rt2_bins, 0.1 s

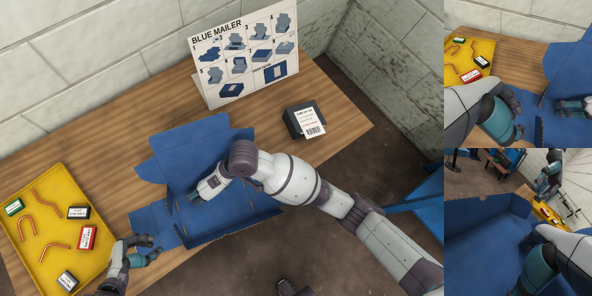R 654 -10 24, 16 -5 -99, 3 100 -4, 119, tips 21 -14 152, 30 130 153, 6 130 154. L 592 239 119, -14 -65 -75, -88 -26 39, 22, tips 21 -37 153, 30 -79 154, 6 -79 154. Base. Camera 483 57 978, 28 -18 -94, -56 -83 0

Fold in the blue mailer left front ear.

0 130 128 128 129 127 135 0 128 128 128 128 128 128 128 128 128 126 129 131 126 120 117 193 128 130 128 128 126 128 128 125 128 128 128 128
